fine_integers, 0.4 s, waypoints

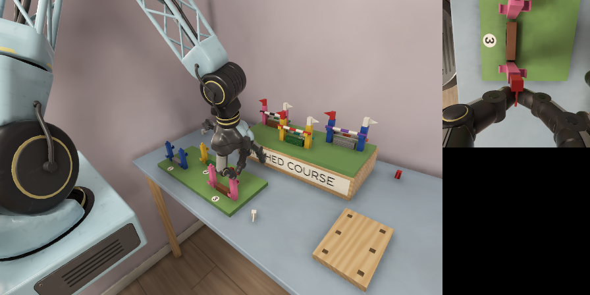R 493 -31 141, 12 10 -99, 99 -1 12, 0, tips 0 -12 176, 30 93 177, 0 9 178, -30 94 177. Base. Camera 114 -432 544, 56 66 -50, 72 -69 -12
49340,-3083,14096,22124,21932,2453,0,0,-1189,17562,3034,9324,17691,0,869,17793,-3034,9384,17664,0,0,0

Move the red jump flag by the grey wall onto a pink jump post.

49329,-3144,13542,22123,21937,2460,5,0,-317,17212,3034,9326,17708,0,-768,16972,-3034,9353,17662,1,1,0
